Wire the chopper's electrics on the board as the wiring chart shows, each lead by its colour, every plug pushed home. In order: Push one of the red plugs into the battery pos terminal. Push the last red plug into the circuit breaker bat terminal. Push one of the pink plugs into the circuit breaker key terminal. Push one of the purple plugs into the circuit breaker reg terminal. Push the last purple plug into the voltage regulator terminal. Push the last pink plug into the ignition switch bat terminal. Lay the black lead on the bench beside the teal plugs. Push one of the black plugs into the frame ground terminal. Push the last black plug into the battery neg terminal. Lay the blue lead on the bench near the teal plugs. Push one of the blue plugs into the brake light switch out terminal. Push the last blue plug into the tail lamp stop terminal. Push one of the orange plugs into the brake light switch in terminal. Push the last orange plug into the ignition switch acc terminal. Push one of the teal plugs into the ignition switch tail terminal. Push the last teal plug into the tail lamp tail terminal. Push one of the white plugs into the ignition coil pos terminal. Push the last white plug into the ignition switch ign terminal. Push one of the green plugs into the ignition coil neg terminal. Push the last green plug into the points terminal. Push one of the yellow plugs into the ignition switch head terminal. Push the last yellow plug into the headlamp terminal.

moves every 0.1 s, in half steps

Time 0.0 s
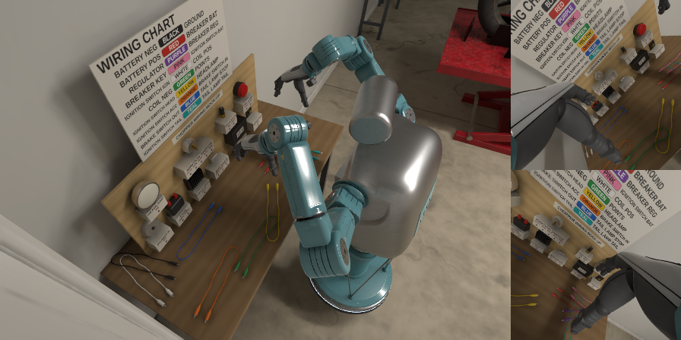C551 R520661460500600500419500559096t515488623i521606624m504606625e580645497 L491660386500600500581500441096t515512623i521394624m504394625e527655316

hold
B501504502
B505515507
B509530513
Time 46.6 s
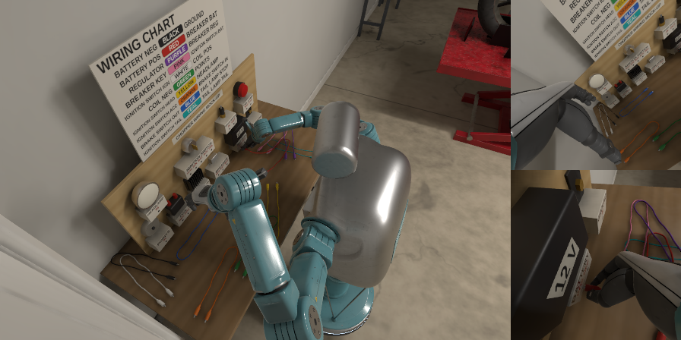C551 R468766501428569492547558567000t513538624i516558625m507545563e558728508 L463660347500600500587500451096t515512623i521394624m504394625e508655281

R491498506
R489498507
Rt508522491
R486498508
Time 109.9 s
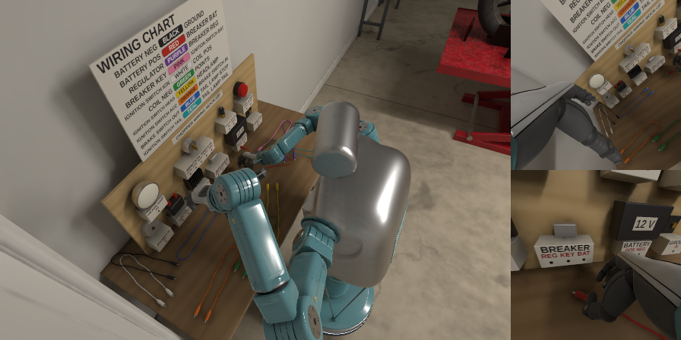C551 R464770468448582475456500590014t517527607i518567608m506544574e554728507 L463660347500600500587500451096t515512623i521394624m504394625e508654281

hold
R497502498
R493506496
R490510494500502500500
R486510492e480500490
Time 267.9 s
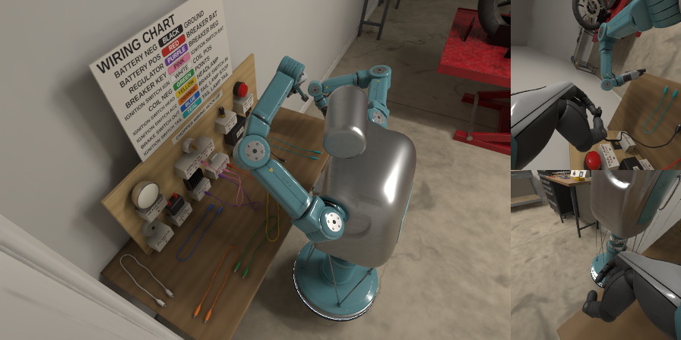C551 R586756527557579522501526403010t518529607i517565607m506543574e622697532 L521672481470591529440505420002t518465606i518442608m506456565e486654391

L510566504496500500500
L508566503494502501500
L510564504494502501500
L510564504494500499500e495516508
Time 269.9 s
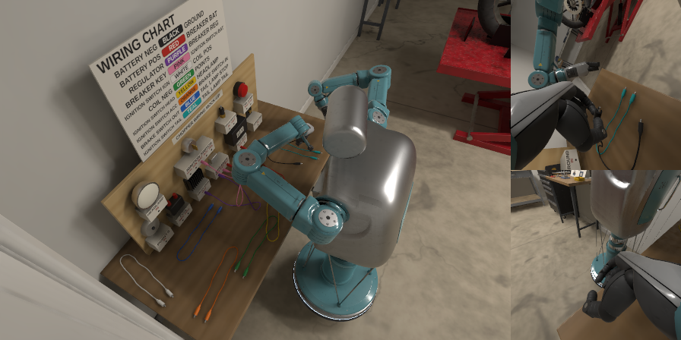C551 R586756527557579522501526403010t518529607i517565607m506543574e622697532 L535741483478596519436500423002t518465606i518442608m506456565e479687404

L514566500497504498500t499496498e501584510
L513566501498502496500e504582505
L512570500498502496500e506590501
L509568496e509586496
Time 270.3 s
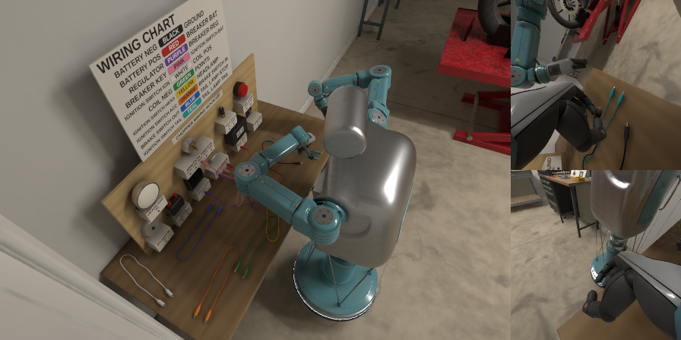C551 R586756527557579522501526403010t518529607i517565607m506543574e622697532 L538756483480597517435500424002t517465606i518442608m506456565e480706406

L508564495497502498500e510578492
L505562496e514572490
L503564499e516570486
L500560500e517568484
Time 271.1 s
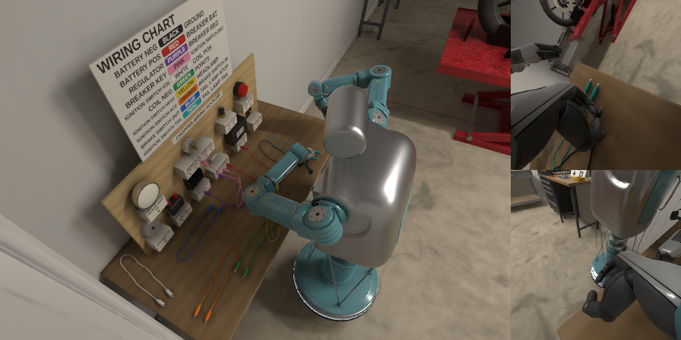C551 R586756527557579522501526403010t518529607i517565607m506543574e622697532 L540778482481597516434500425002t517465606i518442608m506456565e487732401

hold
hold
hold
L510500504500498500500
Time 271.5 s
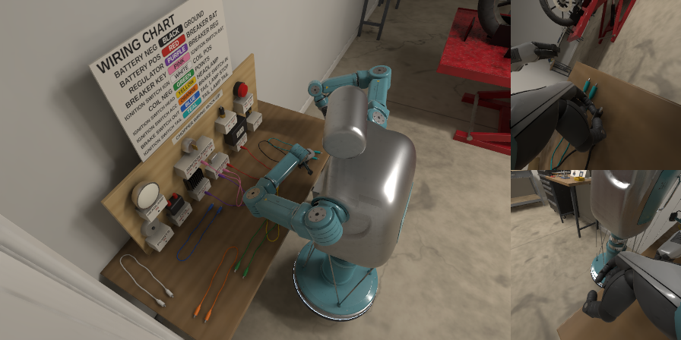C551 R586756527557579522501526403010t518529607i517565607m506543574e622698532 L540779482481597516434500425002t517465606i518442608m506456565e487733401

L519500507500494500500
L524500508502494501500
L524500508502494501500
L524502508502494501500
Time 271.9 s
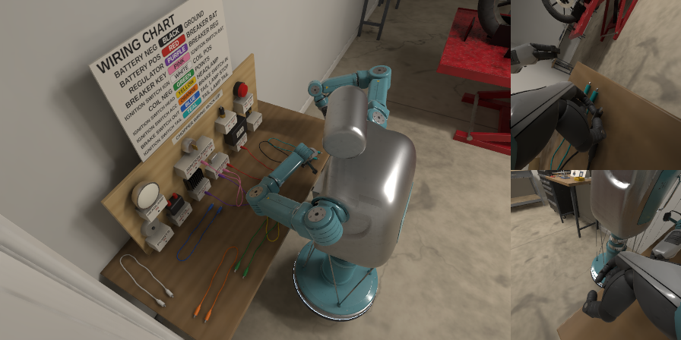C551 R586756527557579522501526403010t518529607i517565607m506543574e622698532 L544779483480597516437500422002t517465606i518442608m506456565e490734404

L521504508502494501500
L513504506
hold
hold
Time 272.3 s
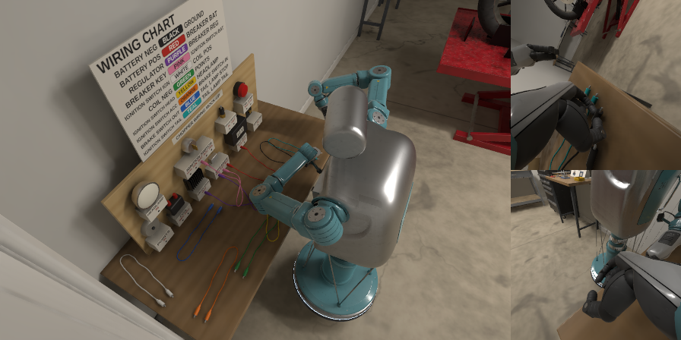C551 R586756527557579522501526403010t518529607i517565607m506543574e622698532 L547780485479597516439500420002t517465606i518442608m506456565e493735405

hold
Lt500498499i500502499
Lt500501500i500501500
Li500499500
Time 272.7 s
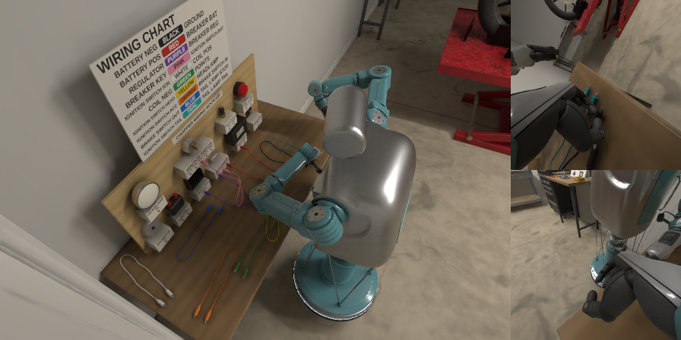C551 R586756527557579522501526403010t518529607i517565607m506543574e622698532 L547780485479597516439500420002t517465606i518442608m506456565e493735405

Lt500502500i500498500
Lt500502500i500497500
Lt500504501i499495500m500500501
Lt500504500m500501505
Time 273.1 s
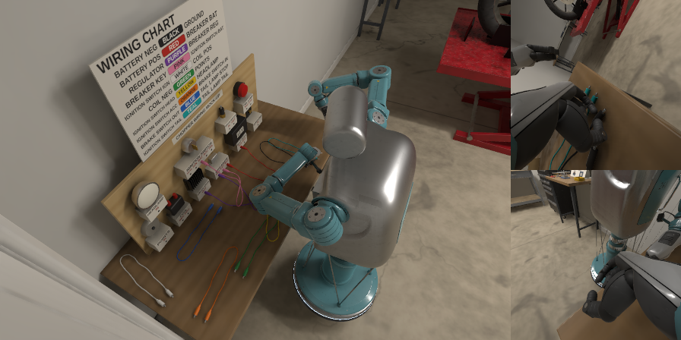C551 R586756527557579522501526403010t518529607i517565607m506543574e622698532 L547780485479597516439500421006t517468606i518439608m506456565e493735405

Lt501503500m500500506
Lm500500506
Li500499499m500500504
Lm500500502
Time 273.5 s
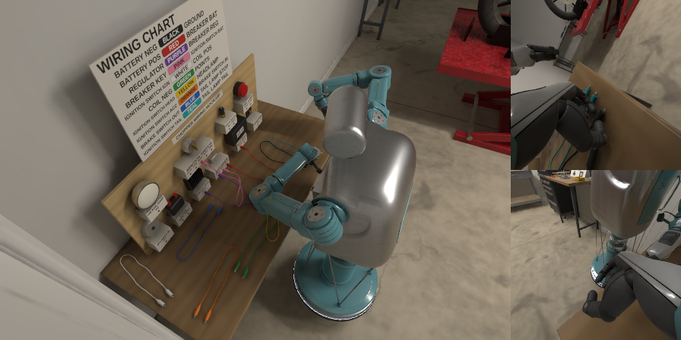C551 R586756527557579522501526403010t518529607i517565607m506543574e622698532 L547780485479597516439500421011t517471606i517435608m506456572e493735405

Lm500500502
L500492500498498499500
L497476501
L494454499498496496500
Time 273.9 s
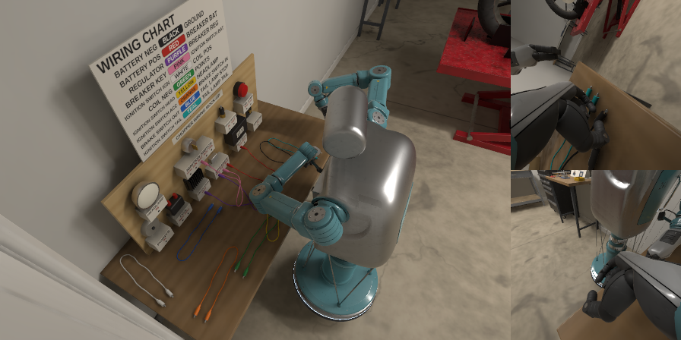C551 R586756527557579522501526403010t518529607i517565607m506543574e622698532 L547779485480597515440500420011t518471606i518435607m506456574e492734406

L488436493496494495500
L480426483495492492500e473464498
L474424474495488492500e458440492
L477440476495490492500e459436493
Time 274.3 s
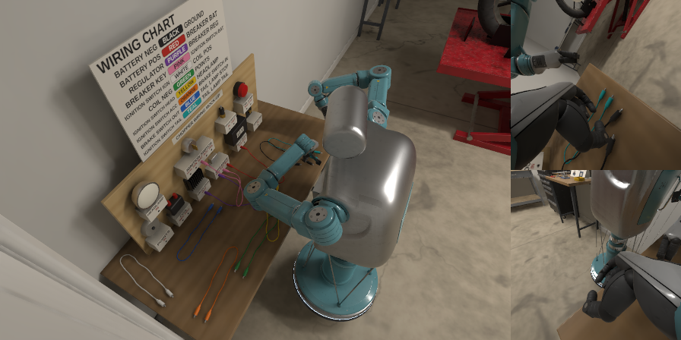C551 R586756527557579522501526403010t518529607i517565607m506543574e622697532 L543763481484598512445501416011t518471606i518435607m506456574e486726405

L489472488
L497494498
hold
hold
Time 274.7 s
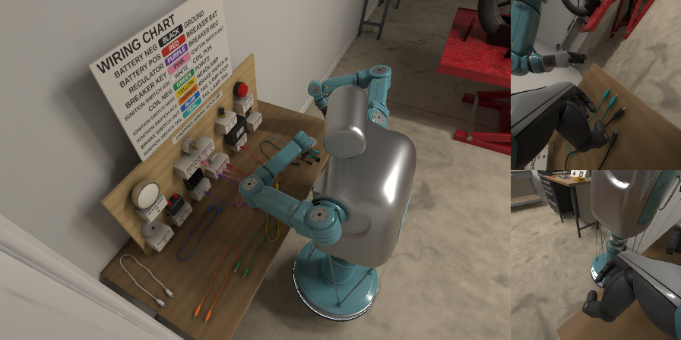C551 R586756527557579522501526403010t518529607i517565607m506543574e622697532 L542759480485598510447501415011t518471606i518435607m506456574e484722405

L482474477498494496500e475474484
L465448454497490493500
L454442441495488492500
L455450439495488492500
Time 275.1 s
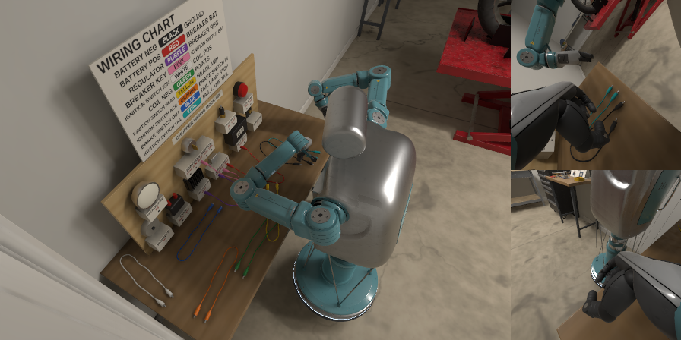C551 R586756527557579522501526403010t518529607i517565607m506543574e622698532 L535750470489599507453501412011t518471606i518435607m506456574e477716399

L453456435495490492500
L451462432495490492500
L447466429495490492500
L446470431495490492500
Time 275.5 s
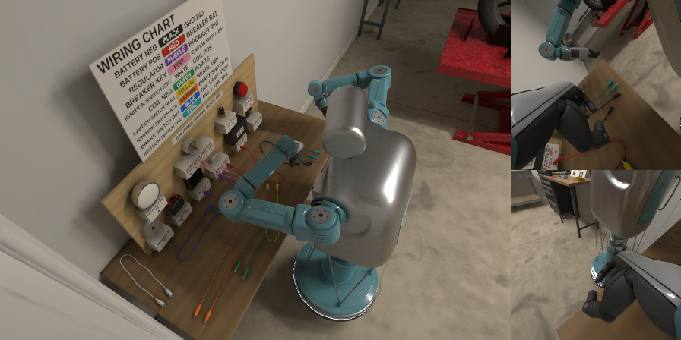C551 R586756527557579522501526403010t518529607i517565607m506543574e622698532 L526743458494600505459501409011t518471606i518435607m506456574e468714384

L445476430495490492500
L446482428494490491500
L445490426494486491500e481492401
L445496426495484490500
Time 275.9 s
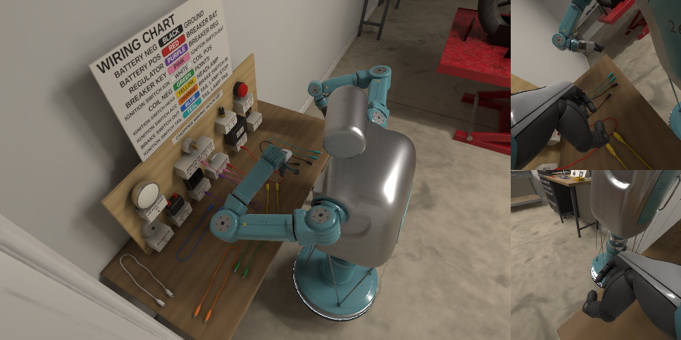C551 R586756527557579522501526403010t518529607i517565607m506543574e622698532 L513739440500600501468501405011t518471606i518435607m506456574e463713365

L445498426497480489500
L445502426498478487500
L445502426498478487500
L444502423498478487500
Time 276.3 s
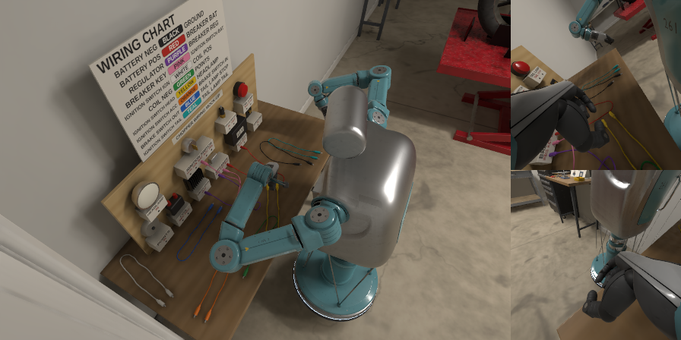C551 R586756527557579522501526403010t518529607i517565607m506543574e622697532 L502739424509600501483503401011t518471606i518435607m506456574e465713340

L443500422497478489500
L442498424497478489500
L442498424498476487500
L443502425498476487500
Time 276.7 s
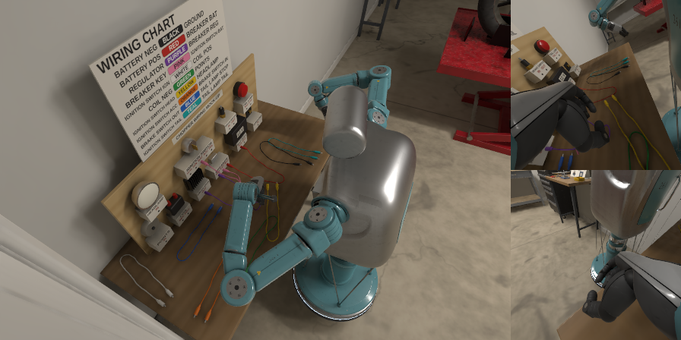C551 R586756527557579522501526403010t518529607i517565607m506543574e622697532 L490738408518598503501503400011t518471606i518435607m506456574e475710315

L442504426498476487500
L442504431498474487500
L442504434500472486500
L446502438500470486500
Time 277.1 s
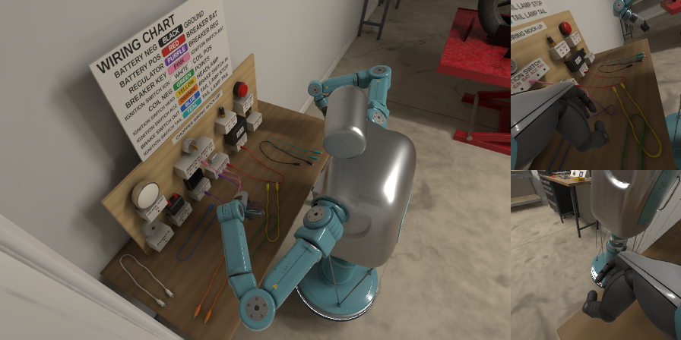C551 R586756527557579522501526403010t518529607i517565607m506543574e622697532 L478739394527596507521502402011t518471606i518435607m506456574e488702299

L448504451501470487500
L449508464504470486500
L442514476506468487500
L432522484506468490500
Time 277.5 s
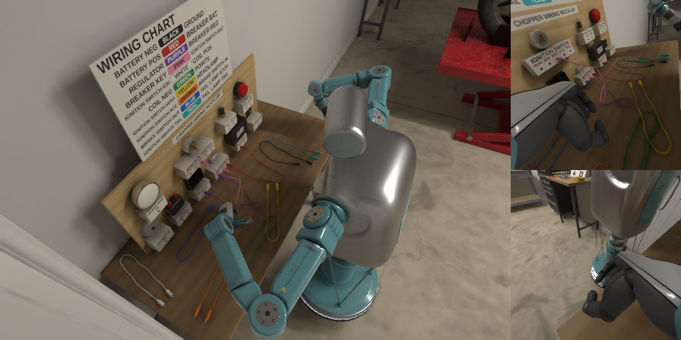C551 R586756527557579522501526403010t518529607i517565607m506543574e622697532 L466741387533593517543502410011t518471606i518435607m506456574e495697294

L428532495506468490500
L426538506506468490500
L422540515506468490500
L424542521506466490500
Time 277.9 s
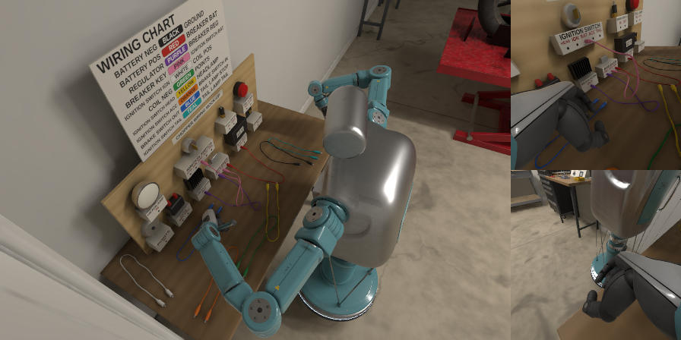C551 R586756527557579522501526403010t518529607i517565607m506543574e622697532 L450749389536589530562501422011t518471606i518435607m506456574e491702296

L430542522506466490500
L440544524506468490500
L450548535507472493500e473526528
L462554549507474497500
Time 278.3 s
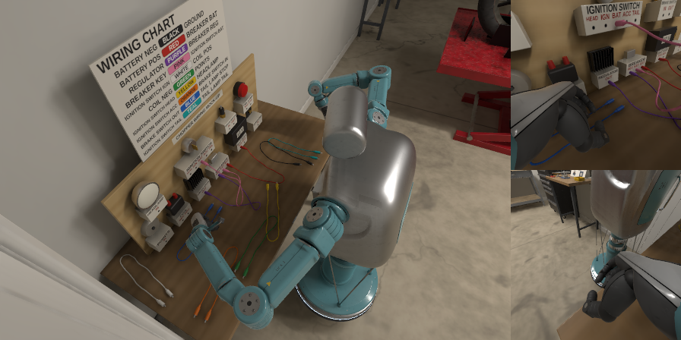C551 R586756527557579522501526403010t518529607i517565607m506543574e622698532 L438758396534584542578500438011t518471606i518435607m506456574e485709302

L480554563504478498500
L497554569504482498500
L504548569504486500500
L507542561503488499500
